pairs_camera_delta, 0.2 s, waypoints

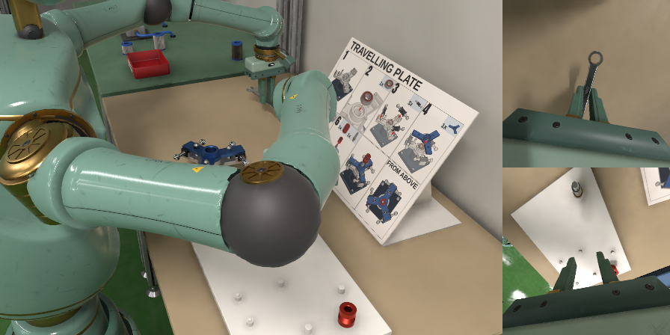R 75 79 799, 0 83 56, 99 -5 9, 38. L 42 -194 1354, 0 83 56, -89 25 -37, 12. Base. Camera 640, 0 -83 -56

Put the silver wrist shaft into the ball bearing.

R: position x=+0 y=+0 z=+0 | L: position x=-14 y=-14 z=-34 rotation rx=+0.0 ry=+2.5 rz=+1.7 grip=-12 | base forward=+0 left=+0 turn_left=+0.0
